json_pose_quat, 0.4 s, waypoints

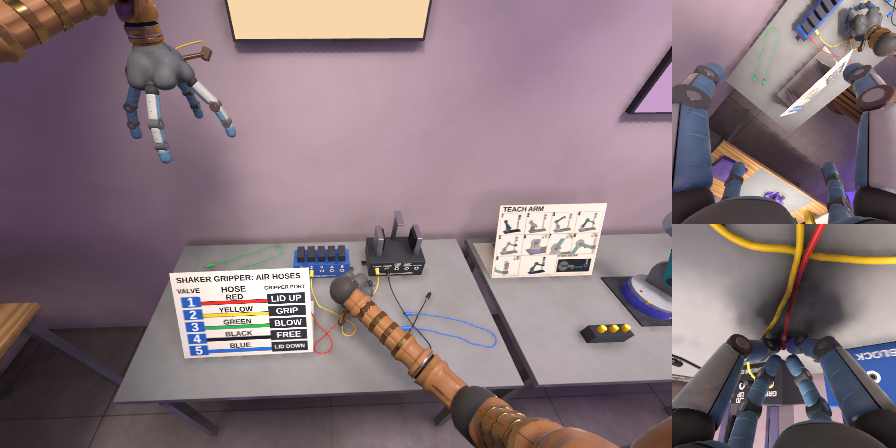R 715 -115 29, 51 -27 -82, 84 36 40, 16, tips 0 -18 179, 17 0 179, 0 17 179, -17 0 179. L 764 336 658, 0 0 -100, 0 -100 0, 195, tips 0 110 179, 110 0 179, 0 -110 179, -110 0 179. Base. Camera 120 -1 964, 72 -3 -70, -4 -100 0
{"right": {"position": [0.715, -0.115, 0.029], "rotation": [0.297, 0.564, 0.769, 0.044], "gripper": 0.016, "thumb": [0.000, -0.018, 0.179], "index": [0.017, 0.000, 0.179], "middle": [0.000, 0.017, 0.179], "ring": [-0.017, 0.000, 0.179]}, "left": {"position": [0.764, 0.336, 0.658], "rotation": [0.000, 1.000, 0.000, -0.001], "gripper": 0.195, "thumb": [0.000, 0.110, 0.179], "index": [0.110, 0.000, 0.179], "middle": [0.000, -0.110, 0.179], "ring": [-0.110, 0.000, 0.179]}, "base": [0.000, 0.000, 0.000]}

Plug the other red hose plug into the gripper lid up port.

{"right": {"position": [0.715, -0.114, 0.028], "rotation": [0.297, 0.563, 0.770, 0.045], "gripper": 0.017, "thumb": [0.000, -0.018, 0.178], "index": [0.018, -0.001, 0.179]}, "left": {"position": [0.765, 0.336, 0.657]}}
